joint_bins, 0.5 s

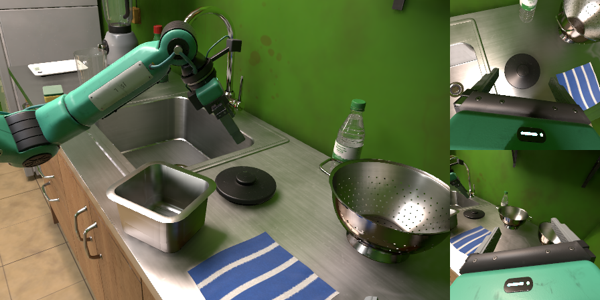R joints 6 42 13 138 -127 50 -18, 540 -298 1191, 90 43 -7, 42 -80 43, 110. L joints 56 30 -30 90 -129 91 5, 746 235 1084, 49 -25 -83, -45 -89 1, 110. Torso joints 681. Camera 296 -329 1418, 53 70 -48, 81 -59 5

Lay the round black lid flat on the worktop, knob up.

done
